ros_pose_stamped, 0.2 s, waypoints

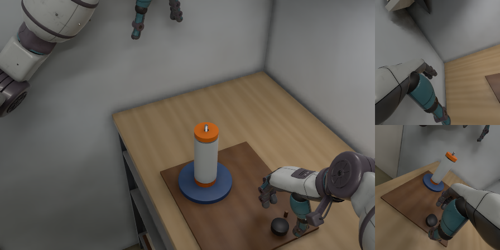R 677 -149 74, 0 0 -100, 22 98 0, 72, tips 21 11 153, 30 104 155, 6 104 155. L 762 347 341, 0 0 -100, -100 0 0, 119, tips 21 13 152, 30 -130 154, 6 -130 154. Camera 192 -350 767, 52 54 -66, 71 -71 -2
right_pose: {position: {x: 0.6767, y: -0.1489, z: 0.0743}, orientation: {x: 0.111, y: 0.994, z: 0.002, w: 0.000}}
right_gripper: {position: 0.0723}
right_thumb: {thumb_x: 0.0212, thumb_y: 0.0111, thumb_z: 0.1535}
right_index: {index_x: 0.0296, index_y: 0.1038, index_z: 0.1547}
right_middle: {middle_x: 0.0062, middle_y: 0.1038, middle_z: 0.1546}
left_pose: {position: {x: 0.7623, y: 0.3468, z: 0.3410}, orientation: {x: -0.707, y: 0.707, z: 0.000, w: 0.000}}
left_gripper: {position: 0.1190}
left_thumb: {thumb_x: 0.0213, thumb_y: 0.0135, thumb_z: 0.1519}
left_index: {index_x: 0.0300, index_y: -0.1296, index_z: 0.1536}
left_middle: {middle_x: 0.0058, middle_y: -0.1301, middle_z: 0.1545}

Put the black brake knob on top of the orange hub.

right_pose: {position: {x: 0.6766, y: -0.1487, z: 0.0672}, orientation: {x: 0.112, y: 0.994, z: 0.001, w: 0.001}}
right_thumb: {thumb_x: 0.0211, thumb_y: 0.0110, thumb_z: 0.1535}
right_index: {index_x: 0.0295, index_y: 0.1032, index_z: 0.1547}
right_middle: {middle_x: 0.0062, middle_y: 0.1031, middle_z: 0.1546}
left_pose: {position: {x: 0.7619, y: 0.3468, z: 0.3411}, orientation: {x: -0.707, y: 0.707, z: 0.000, w: 0.000}}
